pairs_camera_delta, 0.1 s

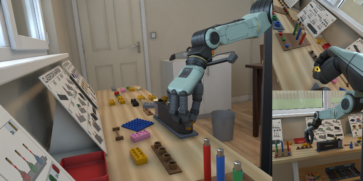R 161 89 646, 10 97 21, -79 21 -58, 16, tips 18 40 148, 31 75 150, 7 75 149, -13 52 68. Base. Camera 325, -9 -97 -21

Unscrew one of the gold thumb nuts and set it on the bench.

position x=+1 y=+13 z=-6 rotation rx=+0.6 ry=+8.5 rz=+2.1 grip=-15 thumb thumb_x=+3 thumb_y=+34 thumb_z=-15 index index_x=-3 index_y=-18 index_z=-7 middle middle_x=+1 middle_y=-16 middle_z=-7 ring ring_x=+0 ring_y=+0 ring_z=+0 | base forward=+0 left=+0 turn_left=+0.0
